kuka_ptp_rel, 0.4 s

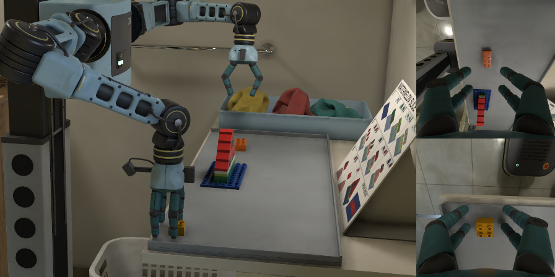R joints 51 98 -79 128 76 -65 -58, 309 -382 26, 0 0 -100, -4 100 0, 57, tips 19 -36 131, 19 37 131, -19 36 131, -19 -36 131. L joints 101 82 -98 121 -81 87 41, 393 304 174, 0 -14 -99, 100 4 0, 48, tips 19 32 131, 19 -32 131, -19 -32 131, -19 32 131. Torso joints 683. Base. Camera 552 -1675 559, -12 96 -26, 99 13 3

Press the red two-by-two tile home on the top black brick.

R: PTP_REL {A1 5.41, A2 3.58, A3 5.08, A4 4.01, A5 7.16, A6 -7.86, A7 -1.16}
R: GRIP(56.7)
L: PTP_REL {A1 0.08, A2 -0.04, A3 0.07, A4 -0.04, A5 0.09, A6 0.12, A7 0.02}
L: GRIP(47.9)
SET_torso({t1 -0.8})
